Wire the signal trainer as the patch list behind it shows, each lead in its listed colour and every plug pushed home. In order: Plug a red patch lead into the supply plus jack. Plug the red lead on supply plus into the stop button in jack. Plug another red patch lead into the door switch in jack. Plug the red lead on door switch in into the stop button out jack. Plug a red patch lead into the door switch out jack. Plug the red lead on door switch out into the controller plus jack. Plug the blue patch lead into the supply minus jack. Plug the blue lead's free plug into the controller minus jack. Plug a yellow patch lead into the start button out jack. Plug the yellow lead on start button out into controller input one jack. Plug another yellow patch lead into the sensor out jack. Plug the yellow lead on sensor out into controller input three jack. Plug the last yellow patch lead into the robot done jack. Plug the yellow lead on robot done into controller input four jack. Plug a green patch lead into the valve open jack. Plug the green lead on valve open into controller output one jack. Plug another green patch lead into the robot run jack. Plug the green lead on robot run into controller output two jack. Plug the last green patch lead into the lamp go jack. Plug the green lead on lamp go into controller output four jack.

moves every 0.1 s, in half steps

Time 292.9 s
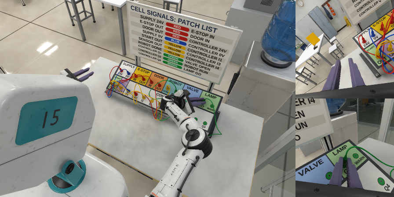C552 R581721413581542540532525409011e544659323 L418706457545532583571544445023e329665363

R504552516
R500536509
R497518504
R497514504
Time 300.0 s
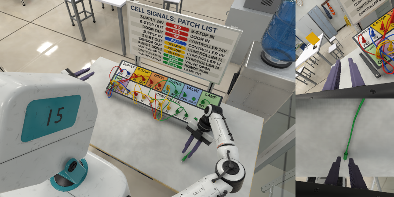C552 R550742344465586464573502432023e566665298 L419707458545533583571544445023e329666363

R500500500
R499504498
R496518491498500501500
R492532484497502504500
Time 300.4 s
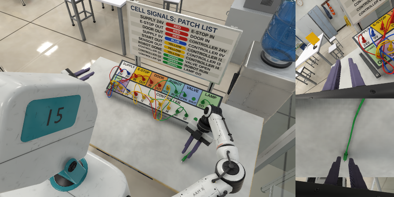C552 R550744344465586464573501432023e567666298 L419707458545533583571544445023e329666363

R495534489e501510497
R498526496500500500500
R500514500
hold
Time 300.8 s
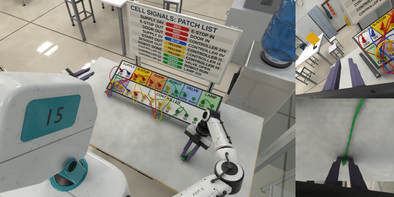C552 R549749342464586463573502431023e567668298 L419707458545533583571544445023e329666363

hold
R500500500
R500500500500500500476
hold
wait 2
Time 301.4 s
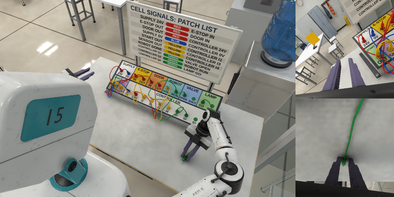C552 R549750342464586464573502431013e567668298 L419707458545533583571544445023e329666363

hold
hold
R500496500
R502472504
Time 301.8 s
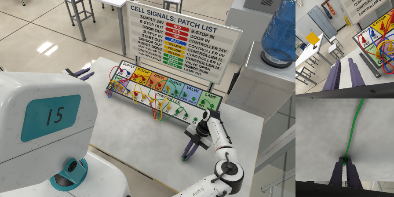C552 R549749342464586463573501431011e567668298 L419707458545533583571544445023e329666363

R504444507504500498500
R507428514513502487500
R513426518525502474500e521440447
R517438521533504468500e521442438
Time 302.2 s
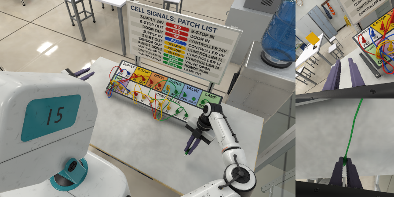C552 R552734346476594477572501431011e570659291 L419707458545533583571544445023e329666363

R518456522537504466500
R521464525539504465500
R521464525539504465500
R520468526539504465500
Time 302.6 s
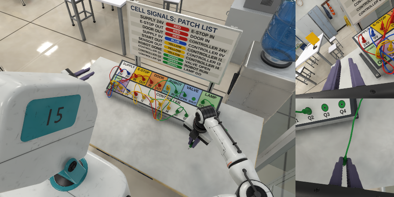C552 R557726351502600506570503429011e573652278 L419707458545533583571544445023e329666363

R519472529539504465500
R522474531538504464500e503490470
R525476532538504464500e502492477
R525478532538504464500
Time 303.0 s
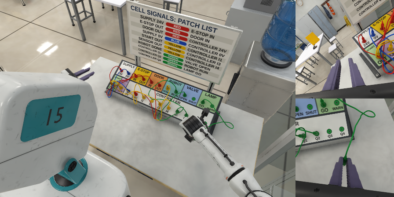C552 R562720359529589534569505428011e574650270 L419707458545533583571544445023e329666363

R526480534539504465500
R524482535540504463500
R525482537540504463500
R528484538540504463500
